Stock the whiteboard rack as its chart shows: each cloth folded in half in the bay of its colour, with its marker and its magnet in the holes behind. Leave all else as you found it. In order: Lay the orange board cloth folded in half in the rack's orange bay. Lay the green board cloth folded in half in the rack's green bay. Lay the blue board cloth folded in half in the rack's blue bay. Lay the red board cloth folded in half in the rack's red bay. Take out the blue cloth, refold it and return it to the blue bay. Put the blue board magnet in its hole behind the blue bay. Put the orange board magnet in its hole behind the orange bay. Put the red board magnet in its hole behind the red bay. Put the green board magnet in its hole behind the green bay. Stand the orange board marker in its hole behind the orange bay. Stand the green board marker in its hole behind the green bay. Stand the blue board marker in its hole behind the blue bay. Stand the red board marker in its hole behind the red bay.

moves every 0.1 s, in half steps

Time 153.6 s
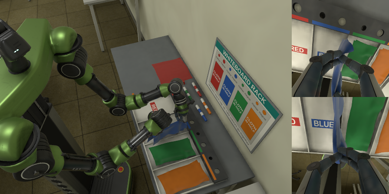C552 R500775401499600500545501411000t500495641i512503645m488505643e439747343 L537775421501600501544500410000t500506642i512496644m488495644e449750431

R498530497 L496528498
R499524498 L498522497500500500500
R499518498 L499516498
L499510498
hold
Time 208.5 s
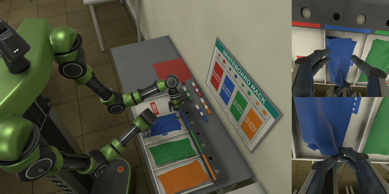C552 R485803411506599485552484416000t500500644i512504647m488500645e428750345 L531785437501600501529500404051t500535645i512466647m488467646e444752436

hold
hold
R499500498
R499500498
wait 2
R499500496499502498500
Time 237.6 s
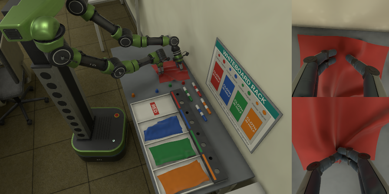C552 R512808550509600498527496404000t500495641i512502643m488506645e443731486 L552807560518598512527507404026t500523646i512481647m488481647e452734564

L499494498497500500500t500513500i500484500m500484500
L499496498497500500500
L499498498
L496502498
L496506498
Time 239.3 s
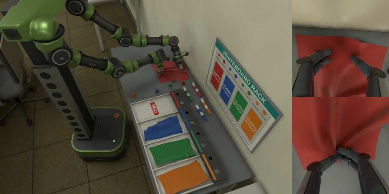C552 R512808549509600498527496404000t500495641i512502643m488505645e443731486 L552807560519598510527504404049t500534645i512469647m488468647e453734564

Lt500495500i500505500m500505500
hold
Lm500505500
hold
L497512502504498502500t500488500i500505500m500512500
Lt500491500m500513500
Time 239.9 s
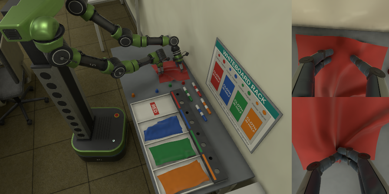C552 R512808549509600498527496404000t500495641i512502643m488505645e443731486 L552807560519598510527505404040t500531646i512476647m488472647e453734564

L496512501506498501500t500501500i500505500m500500499
Li500505500
L496512501504500502500t500493499i500504499m500506499
Lt500482495i500511496m500516496
Lt500472490i500517493m500524493
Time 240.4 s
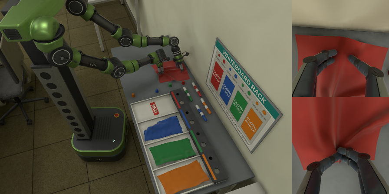C552 R512808549509600498527496404000t500495641i512502643m488505645e443731486 L552807560519598511527506404022t500523643i512486645m488482645e453734564

Lt500471488i500518492m500521492
Lt500481492i500514494m500518494
Lt500490497i500510497m500512497
Lt500493499i500509498m500509498
Lt500496500i500507499m500507499
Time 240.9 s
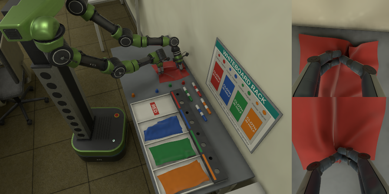C552 R512808550509600498527496404000t500495641i512502643m488505645e443731486 L552808561518598512527507404000t500506639i512494643m488492642e453734564

Lt500493498i500509497m500509498
Lt500489495i500513494m500513495
Lt500487494i500514494m500515495
Li500514493m500515494
Lt500487493i500514493
Lt500486493i500515493m500516494
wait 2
R498498497 L496500495499500498500
R498492497 L496492495t500485492i500515492m500516493
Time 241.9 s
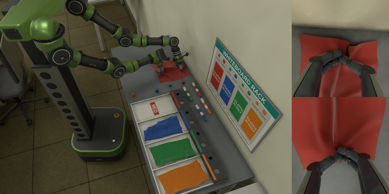C552 R512808550509600498527496404000t500495641i512502643m488505645e443731486 L552808561518598512527507404000t500506640i512495644m488493644e453734564

R498482497503500500500 L495482496496502498500
R496472498i500486493 L494470499t500487494i500514493m500513494
R493466498t500516491m500483491 L494462499496502498500t500493498i500509496m500509497
R494464499503500500500t500516491 L494460499496502498500t500498500i500505498m500504499
R496462498503502500500 L494462499496502498500t500498500i500505498
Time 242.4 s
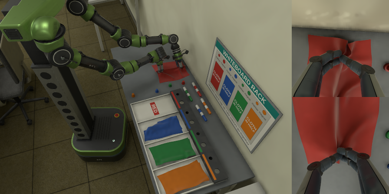C552 R512803549508600500527497404000t500496641i512500643m488505645e441734485 L551803560519598510526504404000t500506641i512495645m488494644e450736564

R499462498i500487493 L496462498496502498500t500497500i500506498m500505498
R498462497503500500500 L496464498496500498500m500506498
R496464495503500500500 L497464500496500498500t500496499
R496470495t500516491m500482491 L497470500i500507497
R498478497503500500500 L497476500497502500500t500495498m500507497
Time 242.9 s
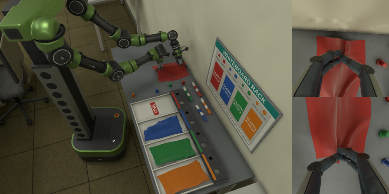C552 R512795549508600502526500403000t500497640i512500643m488505645e440735483 L551795560521598507525501403000t500506642i512495646m488494645e449737565

hold
R499494498 L499492498
hold
hold
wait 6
R498496497
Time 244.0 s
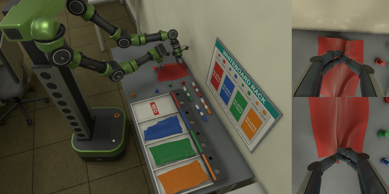C552 R512794549508600502526500404000t500497640i512500643m488505645e440735483 L551794560521598506525500403000t500506642i512495646m488494645e449737565

R498492497 L496494498
R496488498 L496488498
R496484498 L496484498
R496478498 L497478500
R495474496 L496474501
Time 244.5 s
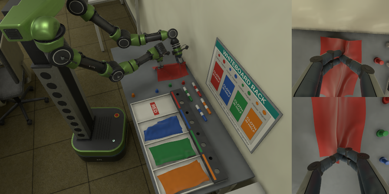C552 R512792549508600502526500404000t500497640i512500643m488505645e439735483 L551792560521598506525500403000t500506642i512495646m488494645e449737565

R495468496 L494468499500498497500
R492464496 L492466499
R491462494500498500500 L490464497
R491462494 L489464498500498500500
R490462493500496500500 L488462497502498499500
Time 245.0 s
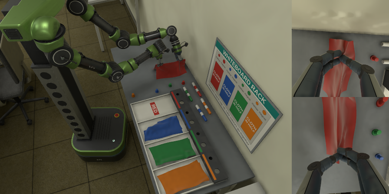C552 R510785549508600503527500404000t500497640i512500643m488505645e439736483 L550786560522597506526500403000t500506642i512495646m488494645e447739565

R487462492 L485460496502496499500
R482460489500496500500 L480458493500496497500
R474456484500494500500 L473456490500494497500
R462452475500492497500 L461454487500492497500
R452452468500490497500 L449452485502490496500
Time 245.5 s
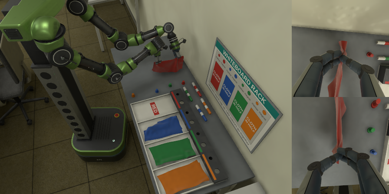C552 R507777546509600503530500405000t500497640i512500643m488505645e436738481 L546777559523597507529500404000t500506642i512495646m488494645e443742564

R445458466500490497500 L440458482502490496500
R443466470500492497500 L437466482502490496500t500493497i500510496m500509496
R444476477500492500500 L439476485502492496500t500490495i500512494m500511495
R445484483500492500500 L440482489500492497500t500487494i500514493m500513494
R446488487500492500500 L441488494500492497500t500492497i500509495m500509496
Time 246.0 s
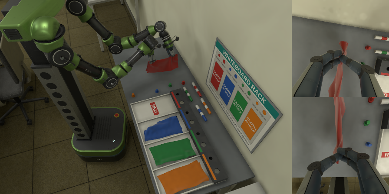C552 R496770541510599504536500407000t500497640i512500643m488505645e429744477 L533770556526596510536500407000t500506642i512495645m488495645e432748562

R446490490500492500500 L442490498t500495499i500507497m500507498
R444492494500494500500 L441490501502494499500t500495498m500507497
R446492497500494500500 L442490505502494499500i500508497
R447494499500494500500 L444494508502494499500m500508496
R452496503 L450496509502494499500t500494498
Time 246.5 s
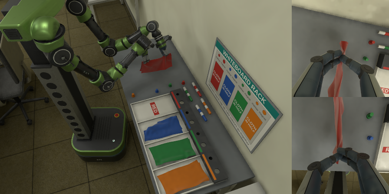C552 R485769540510599505541500409000t500497640i512500643m488505645e423748474 L522769557527596512540500408000t500506642i512495646m488495646e422753561

R458498503500496500500 L456498507i500508496
R464500504 L463498507502496499500
R472500503 L472498506
R481498501502498499500 L481498504
R488498501
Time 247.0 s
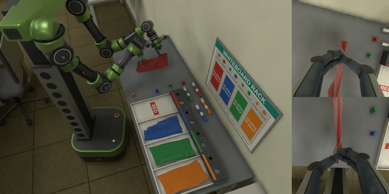C552 R478769541511599505543500409000t500497640i512500643m488505645e419750473 L515769559527595513542500409000t500506642i512495646m488495646e416755561

L493498500
hold
L497498500
hold
hold
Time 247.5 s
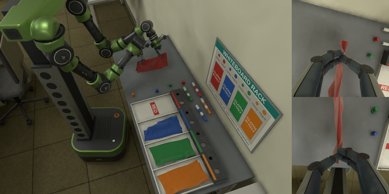C552 R477769541511599506543500410000t500497640i512500643m488505645e418750473 L514769559527595513542501409000t500506642i512495646m488495646e415755561

hold
R499498498
hold
hold
B499497498
B497487493
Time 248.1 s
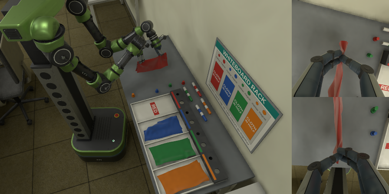C552 R477769540511599505543500410000t500497640i512500643m488505645e418750473 L514769558527595513542500409000t500506642i512495646m488495646e415755561

B493473487
B489459480
B486450475
B485446473
B486447474
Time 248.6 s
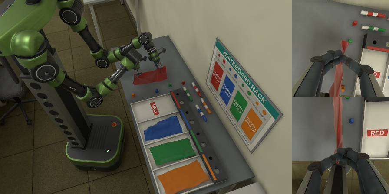C552 R473768509511599505536501407000t500497640i512500643m488505645e408750447 L511768524528595511535501406000t500506642i512495646m488495646e412755535

B488454477
B491466482
B495480489
hold
hold
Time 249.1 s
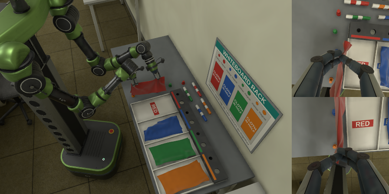C552 R469768487512599505530501405000t500497640i512500643m488505645e401750429 L507768500529595510530501404000t500506642i512495646m488495646e410755517

hold
hold
hold
hold
hold
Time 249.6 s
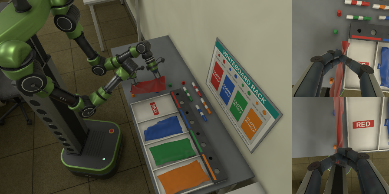C552 R469768488512599504531501405000t500497640i512500643m488505645e401750429 L508768502529595510530501404000t500506642i512495646m488495646e410755517

hold
hold
hold
hold
hold
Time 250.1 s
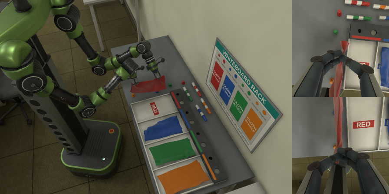C552 R469769489512599504531500405000t500497640i512500643m488505645e401750429 L508769502529595509530501404000t500506642i512495646m488495646e410755517

hold
hold
hold
hold
hold
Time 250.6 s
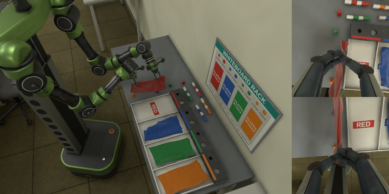C552 R469769489512599504531500405000t500497640i512500643m488505645e401750429 L508769502529595509530501404000t500506642i512495646m488495646e410755517

hold
hold
hold
hold
hold
